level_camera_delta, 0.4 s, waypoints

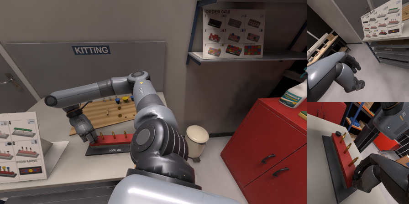R -315 489 353, 0 100 0, 68 0 -73, 19, tips 16 29 123, 25 65 125, 6 64 124, -13 40 65. L -456 288 -293, 0 100 0, 87 0 -49, 32, tips 17 -22 124, 26 -71 124, 6 -71 124, -13 -40 67. Base. Head -77 36. Camera 1417, 0 59 80, 100 0 0

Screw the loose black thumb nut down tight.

R502500498500601500485t503518495i499491497m500494498r500500496 L501499500500500500499t500500500i500500500m500500500r500500499 B500500500
